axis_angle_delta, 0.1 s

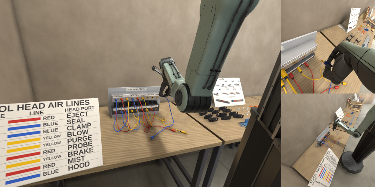R 321 -441 185, 24 8 -97, -40 -90 -18, 1, tips 23 41 129, 25 68 131, 8 54 76, -14 51 67. Base. Camera 103 386 491, 41 -85 -32, -89 -45 6

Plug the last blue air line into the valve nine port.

position: 0.0 -0.1 -0.5; rotation: 0.73 -0.14 -0.66 0.8; gripper: 0.0; thumb: 0.1 0.5 -0.2; index: 0.1 -0.6 -0.3; middle: 0.0 0.0 0.0; ring: 0.0 0.0 0.0
base: 0.0 0.0 0.0
